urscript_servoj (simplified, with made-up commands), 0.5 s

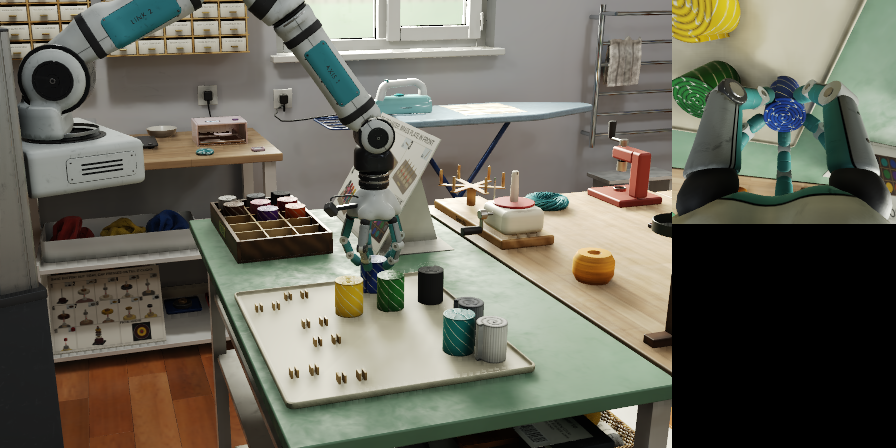R joints 26 52 93 0 35 -57, 571 -250 871, 0 0 -100, 86 51 0, 47, tips 0 -31 146, 29 -9 147, 18 26 146, -19 26 146, -31 -10 146. Torso joints 780. Base. Camera -382 -1441 1396, 56 78 -28, 81 -59 -1
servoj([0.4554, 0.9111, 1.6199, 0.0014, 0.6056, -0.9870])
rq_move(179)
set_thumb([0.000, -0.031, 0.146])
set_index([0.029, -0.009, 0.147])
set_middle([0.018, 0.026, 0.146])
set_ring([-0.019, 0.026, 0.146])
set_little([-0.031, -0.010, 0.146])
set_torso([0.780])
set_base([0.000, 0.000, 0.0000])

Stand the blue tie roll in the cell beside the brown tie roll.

servoj([0.4487, 0.7990, 1.6624, 0.0012, 0.6750, -0.9801])
rq_move(202)
set_thumb([0.000, -0.021, 0.142])
set_index([0.013, -0.004, 0.140])
set_middle([0.009, 0.013, 0.141])
set_ring([-0.010, 0.014, 0.141])
set_little([-0.015, -0.005, 0.140])
set_base([0.000, 0.000, 0.0001])
